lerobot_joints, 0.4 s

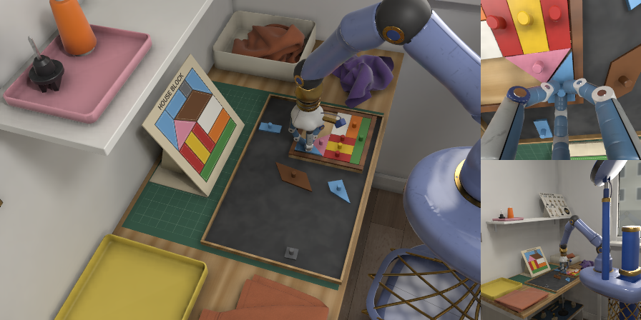R joints -11 44 -15 104 19 34 -80, 522 -10 46, 0 0 -100, 44 90 0, 7, tips 0 -10 146, 10 6 146, -10 6 146. Torso joints 528. Base. Camera 134 822 1092, 38 -51 -77, -85 -52 -8
{"j1.pos": -10.7, "j2.pos": 44.3, "j3.pos": -15.4, "j4.pos": 103.9, "j5.pos": 19.0, "j6.pos": 34.5, "j7.pos": -80.4, "grip.pos": 5, "thumb_x.pos": 0.0, "thumb_y.pos": -10.2, "thumb_z.pos": 146.2, "index_x.pos": 9.9, "index_y.pos": 6.1, "index_z.pos": 145.7, "middle_x.pos": -10.4, "middle_y.pos": 6.2, "middle_z.pos": 145.6, "t1.pos": 528.4, "forward.pos": 0.0, "left.pos": 0.0, "turn_left.pos": 0.0}

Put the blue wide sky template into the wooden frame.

{"j1.pos": -10.4, "j2.pos": 45.2, "j3.pos": -15.1, "j4.pos": 103.8, "j5.pos": 19.3, "j6.pos": 33.7, "j7.pos": -80.3, "grip.pos": 0, "thumb_x.pos": 0.0, "thumb_y.pos": 1.5, "thumb_z.pos": 139.9, "index_x.pos": -4.9, "index_y.pos": -1.2, "index_z.pos": 136.7, "middle_x.pos": 3.7, "middle_y.pos": -2.6, "middle_z.pos": 136.6, "t1.pos": 528.5, "forward.pos": 0.0, "left.pos": 0.2, "turn_left.pos": 0.0}
